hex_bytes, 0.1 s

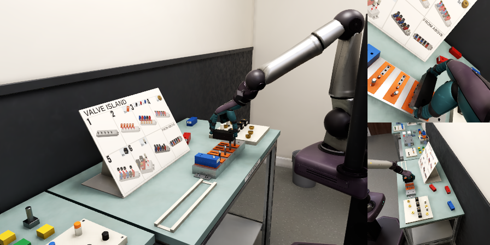R 147 364 1047, -1 100 -1, -87 0 50, 81, tips 15 -1 125, 24 97 127, 6 93 126, -10 42 56, -22 42 51. Base. Camera 472, -1 29 96, 100 3 0

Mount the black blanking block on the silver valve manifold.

8007FE80580081A800505800800800800800800800800800800800800800800800800800800
